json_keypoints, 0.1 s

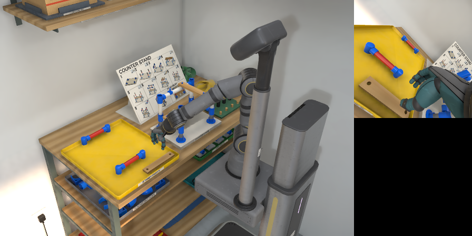R 367 201 100, 0 -1 -100, 99 -12 0, 39, tips 13 13 104, 18 65 105, 3 65 105. Base. Camera -541 1062 1097, 56 -60 -57, -73 -68 0
{"arm": {"points": [366.7, 201.6, 220.2, 337.3, 204.3, 100.2, 396.1, 197.4, 100.3], "thumb": [12.7, 13.0, 104.5], "index": [18.0, 64.7, 105.2], "middle": [3.1, 64.9, 105.1]}, "base": [0.0, 0.0, 0.000]}

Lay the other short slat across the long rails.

{"arm": {"points": [359.8, 210.5, 191.9, 329.6, 211.1, 72.0, 389.1, 209.7, 71.8], "thumb": [12.9, 12.4, 104.5], "index": [18.0, 64.9, 105.2]}, "base": [0.0, -0.1, 0.000]}
